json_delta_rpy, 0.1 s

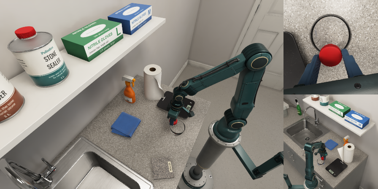R 285 -111 80, 0 -1 -100, 68 74 0, 45. Camera 546 331 819, -13 -67 -73, -97 23 -4

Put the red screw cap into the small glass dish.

{"arm": {"position": {"x": -5.1, "y": 5.6, "z": 0.3}, "rotation": {"roll": 0.2, "pitch": 0.0, "yaw": -0.6}, "grip": 0.35}}
